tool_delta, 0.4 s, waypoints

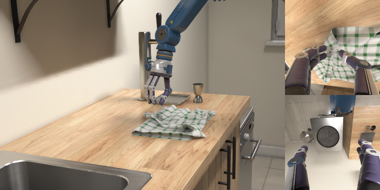R 375 6 1960, 0 100 0, -41 0 -91, 126, tips 0 -75 146, 12 74 147, -12 74 147. L 40 356 1390, -20 96 -21, 70 29 65, 29, tips 0 24 145, 12 -23 146, -12 -22 146. Camera 1340, -1 23 97, 100 4 0

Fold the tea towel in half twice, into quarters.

R500500500 L503508519503498485501t500501500i500499500m500499500
